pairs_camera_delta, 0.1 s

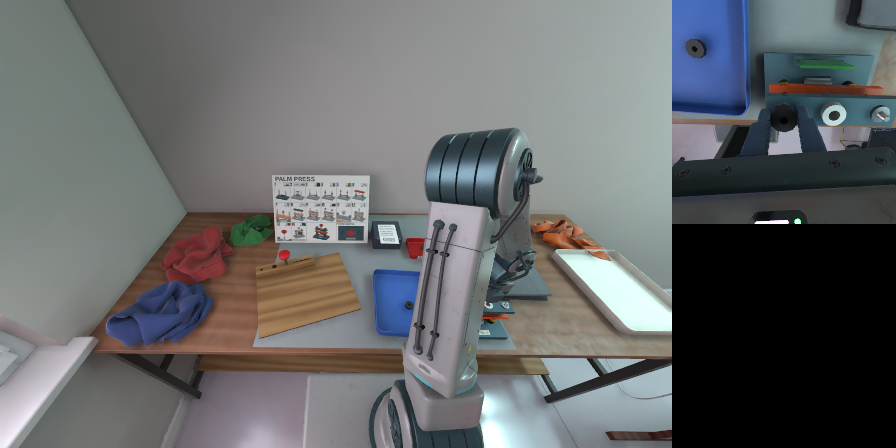R 399 231 661, 0 74 67, 100 -7 7, 27. Base. Head 0 42. Camera 1553, 0 -74 -67

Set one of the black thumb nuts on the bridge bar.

position x=+0 y=+1 z=+1 rotation rx=+0.0 ry=+20.4 rz=+18.4 grip=-27 | base forward=+0 left=+0 turn_left=+0.0
